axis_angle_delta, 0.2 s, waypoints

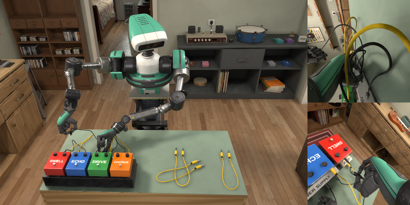R 577 -381 170, -2 28 -96, 24 -93 -28, 0, tips 19 35 107, 20 55 108, 7 45 62, -10 43 56, -22 41 51. L 580 -236 35, 81 -10 -58, 13 99 1, 0, tips 16 -38 124, 16 -58 125, 7 -45 62, -10 -43 55, -22 -42 51. Base. Camera 1599 117 992, -85 -5 -53, -4 100 -3

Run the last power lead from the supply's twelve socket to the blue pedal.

right position: 0.2 0.0 -0.6; rotation: 0.00 -1.00 -0.07 0.2; gripper: 0.0; thumb: 0.0 0.6 -0.2; index: 0.0 -0.7 -0.4; middle: 0.0 -0.1 0.1; ring: 0.0 0.0 0.0; little: 0.1 0.0 0.0
left position: 0.8 0.7 -0.1; rotation: -0.67 0.74 0.09 0.1; thumb: 0.1 -1.3 -0.4; index: 0.2 1.3 -0.5; middle: 0.0 0.0 0.0; ring: 0.0 0.0 0.0; little: 0.0 0.0 0.0
base: 0.0 0.0 0.0
